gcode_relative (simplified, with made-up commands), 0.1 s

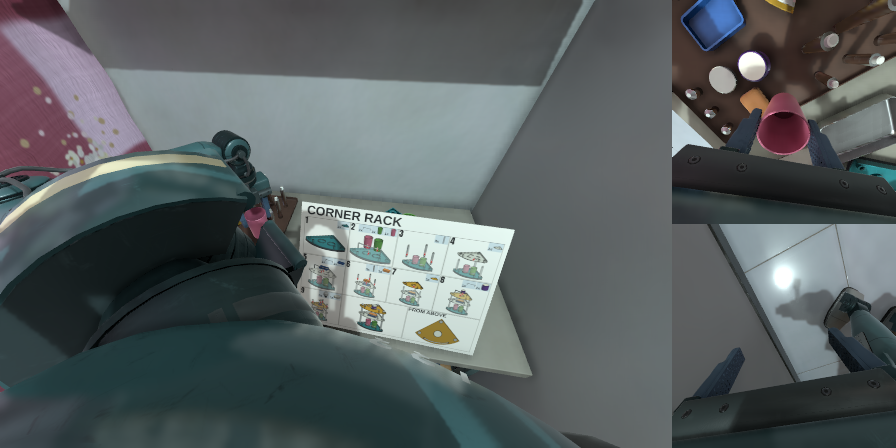R 32 -376 443, 1 -3 -100, -53 85 -3, 110. L 187 561 937, 0 0 -100, 100 -1 0, 57. Base. Head 52 46. Camera 79 63 1382, 43 55 -72, 78 -62 0

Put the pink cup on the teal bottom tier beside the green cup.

T2 G91 G1 X7.9 Y-2.9 Z12.6 A0.0 B-0.1 C0.5 S54.0
